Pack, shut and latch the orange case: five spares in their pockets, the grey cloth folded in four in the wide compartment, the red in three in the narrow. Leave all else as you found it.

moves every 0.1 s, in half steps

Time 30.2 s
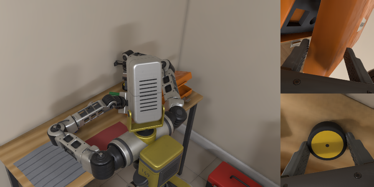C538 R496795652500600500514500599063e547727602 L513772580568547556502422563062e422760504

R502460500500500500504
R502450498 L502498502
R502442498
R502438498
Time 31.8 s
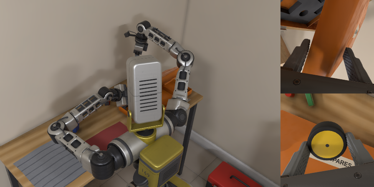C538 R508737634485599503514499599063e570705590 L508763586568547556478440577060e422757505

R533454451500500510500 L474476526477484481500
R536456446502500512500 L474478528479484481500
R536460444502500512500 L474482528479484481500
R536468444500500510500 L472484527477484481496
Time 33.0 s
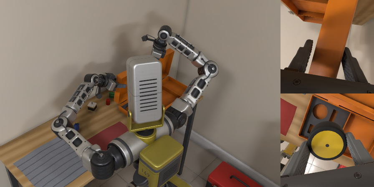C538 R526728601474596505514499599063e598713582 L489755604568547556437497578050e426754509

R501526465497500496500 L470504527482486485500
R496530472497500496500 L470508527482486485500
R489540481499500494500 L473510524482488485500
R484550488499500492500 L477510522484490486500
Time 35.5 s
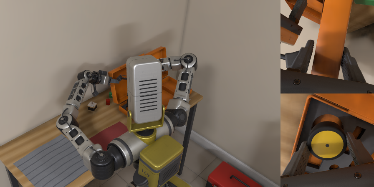C538 R505785597500600500514500599063e574711593 L479758612568547556429525566046e431753513

R498512502
R498510502
R498510500
R498512500
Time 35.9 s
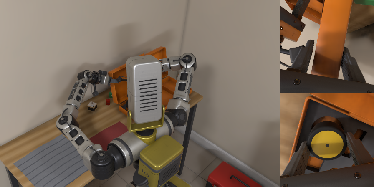C538 R504787598500600500514500599063e573711593 L479758612568547556429525566046e431753513

R498512500
R498510500
R498510500
R500510500
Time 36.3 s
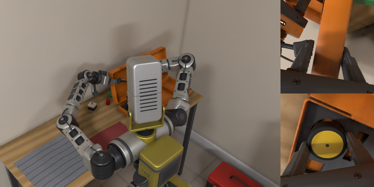C538 R504790598500600500514500599063e572712594 L479758612568547556429525566046e431753513

R500510500
R500512500
R500512500
R500512500
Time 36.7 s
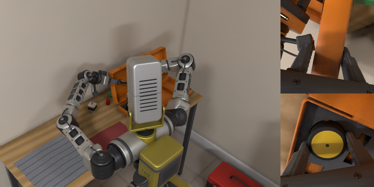C538 R504792598500600500514500599063e572712595 L479758612568547556429525566046e431753513

R500510500
R500510500
R500512500
R500512500
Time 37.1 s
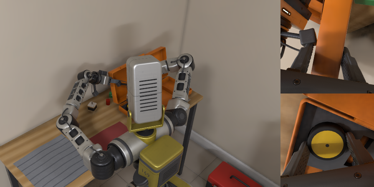C538 R504795598500600500514500599063e571713595 L479758612568547556429525566046e431753513

R500510500
R500500500
hold
hold
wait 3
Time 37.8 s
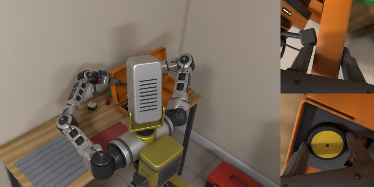C538 R504795598500600500514500599063e571713595 L479758612568547556429525566046e431753513

R500500500500500498514
R502500498500500498510
R500500500
hold
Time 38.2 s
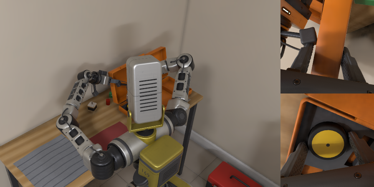C538 R504795598501600500514500599073e571713595 L479758612568547556429525566046e431753513

R500500500
hold
hold
R500488500 L500500498
R502474500500500502503
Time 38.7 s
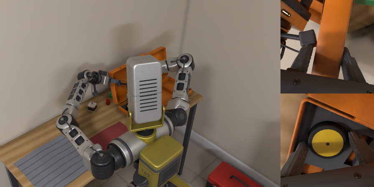C538 R504793598500600500514500599074e571713595 L479758612568547556429525566046e431753513

R504462499
R504452499500500502495 L500502498
R506440499
R510432499500500502496
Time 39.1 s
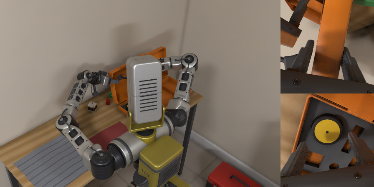C538 R505783598499600500514500599071e575710592 L479758612568547556429525566046e430753513

R512428496501500504500
R516426496499500506495
R520422497499500508500
R528418496501500510495 L500498500500500500503
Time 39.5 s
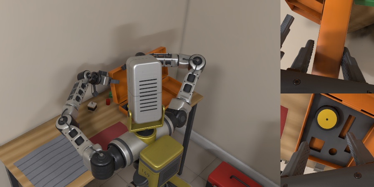C538 R509764597493600501514500599060e583709588 L479758612568547556429525566046e430753513

R536412497502500512500 L505496495503502504500
R542408498502500516495 L512494488507504507500
R546410499502500516500 L520492483512508510500
R545416501502500516495 L525490478516510512500
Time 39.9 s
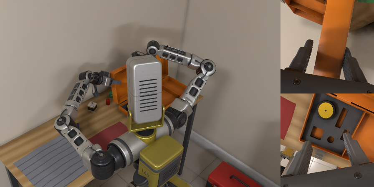C538 R518745596481598502514500599050e595713584 L482757609568547556430516570049e429753512

R537428505502500512500 L530490473518514515500
R529440508501500510500 L534492469521516517504
R518454515501500506500e504504499 L536496468521516517500
R511464523501500504500 L534500469521514517500
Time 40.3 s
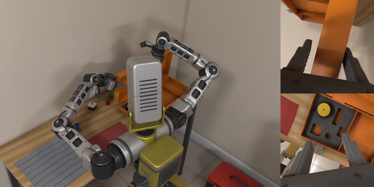C538 R524733598475597503514500599050e599715582 L488755603568547557437498577053e426754509

R502470530500500502500 L534502469521516519500
R497470533500500502497 L534504469521516519500
R491474536500500502500 L534506471521516519500
R487480536 L532508471523516519503
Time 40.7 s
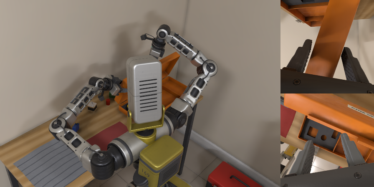C538 R523726606473596503514501599047e596712582 L497756596568547557449474582055e424754507

R481486537502500502500 L532512471523516519500
R477490534 L530516473523516519500
R471502533500500500500 L530518473523516519500
R461514534499500496503 L530520473523516519503
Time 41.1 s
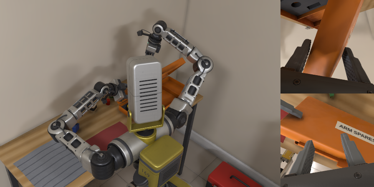C538 R519725613472596503514500599047e590707583 L503759590568547557462455581056e422756506

R453526537499502494500 L528522473523518521500
R447534538499502492496 L527524476523518521500
R443542537500500490500 L527528476525518520500
R441546535500500488500 L527530476525518520500
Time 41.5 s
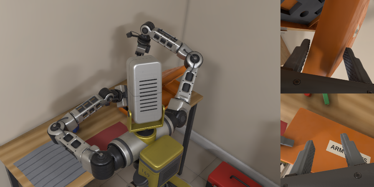C538 R507732621479598502514501599046e578704586 L509765585568547557481436575060e422758505

R446550530498500488500 L523528480523516519500
R451552526499500490500 L520526483521514517505
R456556519501500492500 L516520485516512514500
R459564512501500492500e461520522 L511516490512510510500
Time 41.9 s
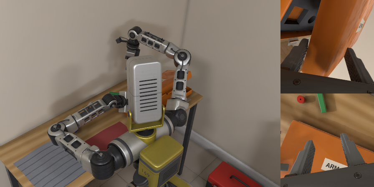C538 R495745627488599502514500599046e564704590 L514771581568547557500423564065e422760504

R460574506499500492500 L505508495505506505496
R458582504499500492500e459528522
R458584500499500492500
R462584500499500492500
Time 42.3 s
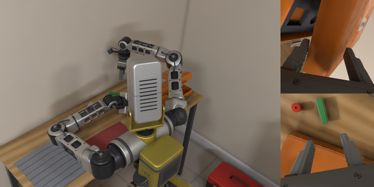C538 R486763627494600500514501599046e555709595 L514772580568547556502422563061e422760504

R465578499499498492500
R471570496499498494500
R477556495501500496500
R483540496
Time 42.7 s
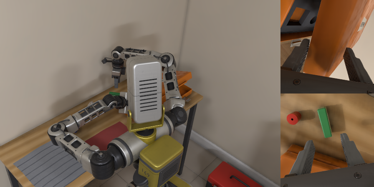C538 R481776627499600500513500599046e547714597 L514772580568547556502423563061e422760504

R491520497500500500500
hold
R500500500
hold
R500502500500500500503
R500510500
